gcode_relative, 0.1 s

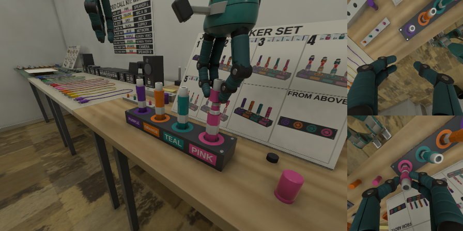R 416 158 141, 1 1 -100, 55 84 1, 17, tips 0 -17 145, 12 16 146, -12 17 146. L 370 449 242, 0 0 -100, -64 -77 0, 36, tips 0 27 145, 12 -26 147, -12 -26 147. Base. Head 40 25. Camera 174 59 206, 70 58 -42, 64 -77 0

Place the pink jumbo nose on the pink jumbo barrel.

T1 G91 G1 X-0.4 Y0.5 Z-2.2 A0.0 B0.0 C0.0 S1.2
T2 G91 G1 X0.0 Y0.0 Z0.0 A0.0 B0.0 C0.0 S35.4
